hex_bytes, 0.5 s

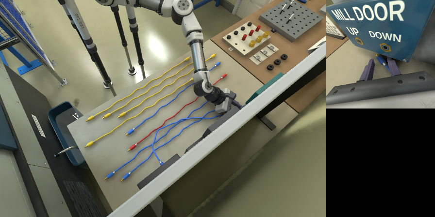R 355 751 343, 83 49 -27, -31 0 -95, 36. Base. Camera 769, -1 90 43, 100 1 0

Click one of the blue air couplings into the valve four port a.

8067F982F800800800FEE800800800
